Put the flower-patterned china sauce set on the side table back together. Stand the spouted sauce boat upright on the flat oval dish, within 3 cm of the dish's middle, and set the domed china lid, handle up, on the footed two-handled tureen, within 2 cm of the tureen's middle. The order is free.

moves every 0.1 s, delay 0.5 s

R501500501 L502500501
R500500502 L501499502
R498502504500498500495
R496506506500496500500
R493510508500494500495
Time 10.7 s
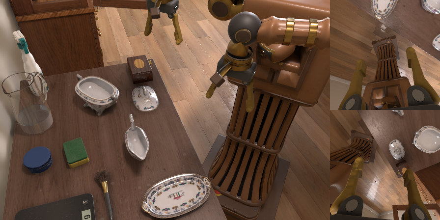C545 R494617455501600501412500548100e561528478 L540631394500600500412500548100e615572384

R490516510500491500500
R487521512499489500493
R484526514499486501500
R482530517499484501492
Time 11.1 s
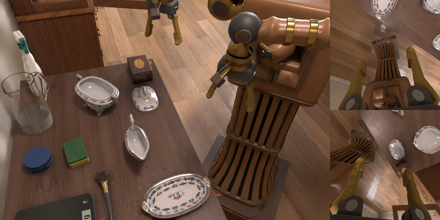C545 R494618455501600501412500547095e561528478 L540631394500600500412500548100e615572384

R480534518500482501500
R480537518500481501492
R480541518500480501500
R481544517500479501492
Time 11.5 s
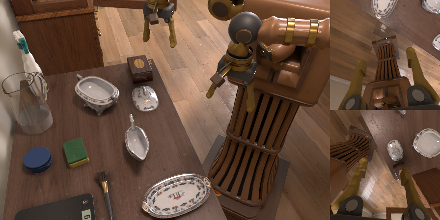C545 R490623458501600501408501538083e555527479 L540631394500600500412500548100e615572384

R482546516499478501500
R483548514499478501493
R486548512499479501500
R490547510500480501495
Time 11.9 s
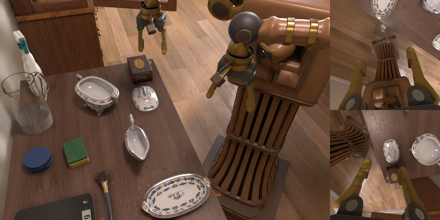C545 R484634463501600501402501519067e541527482 L540631394500600500412500548100e616572384

R493544507500483501500
R495539506500485501497
R497533505500490500500
R498526504
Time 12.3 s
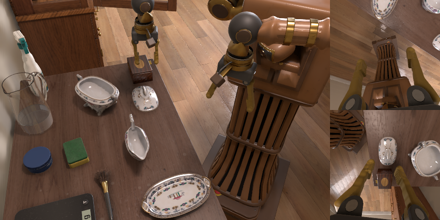C545 R478650467501600500400501495052e523531485 L540631394500600500412500548100e616572384

R499520503
R500514502500499501500
R500508502
hold
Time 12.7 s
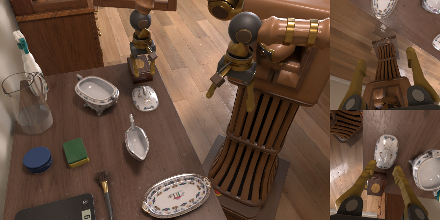C545 R475664469501600500403501476044e508539485 L540631394500600500412500548100e616572384

hold
hold
R501499502
R501499502499500500496
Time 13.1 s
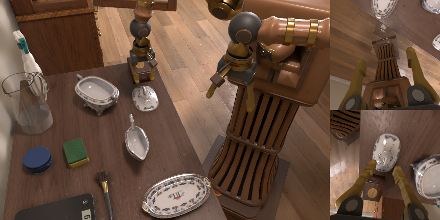C545 R475671470501600500404501472044e501544484 L540631394500600500412500548100e616572384

R500501502
R500503502500500500495
R499509502
R499514502500500500493
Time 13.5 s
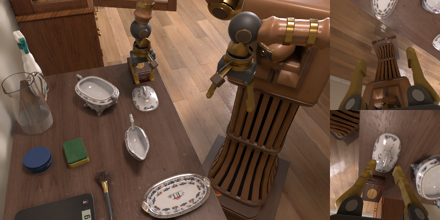C545 R475671470500600500404500472044e501545483 L540631394500600500412500548100e615572384

R499520503
R499524503500500500495
R500525503
R499524502
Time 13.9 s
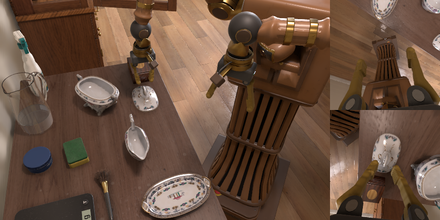C545 R475672470500600500404500472035e500545484 L540631394500600500412500548100e615572384

R499520502
R500515503
R500509502499500501500
R501504502499500501497
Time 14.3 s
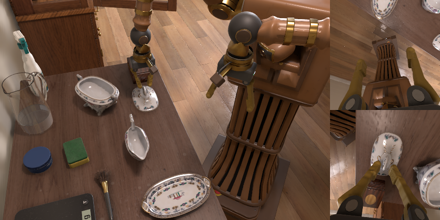C545 R475679470501600500404501472023e496549482 L540631394500600500412500548100e615572384

hold
R500499502500500500487
hold
hold
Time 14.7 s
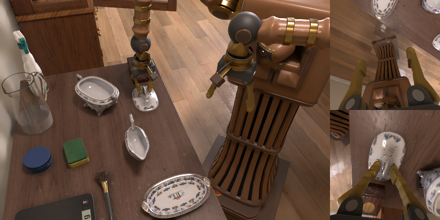C545 R474685470501600500404501472023e491556480 L540631394500600500412500548100e615572384

hold
hold
hold
hold
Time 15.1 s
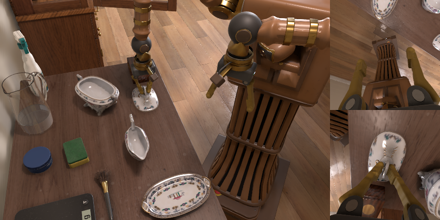C545 R474686470500600500404500472006e490557481 L540631394500600500412500548100e615572384

hold
hold
hold
R501498503
